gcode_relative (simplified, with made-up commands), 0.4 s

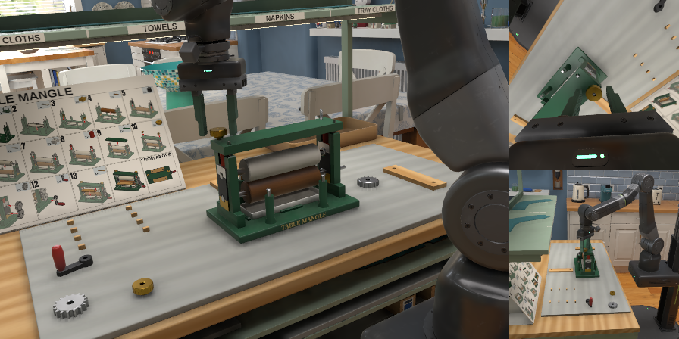R 531 141 983, 0 0 -100, 65 76 0, 45. Base. Camera -240 480 1184, 84 -44 -32, -49 -87 -7

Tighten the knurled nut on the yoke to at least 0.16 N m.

G91 G1 X0.1 Y-0.1 Z0.1 A0.0 B0.1 C26.9 S45.5
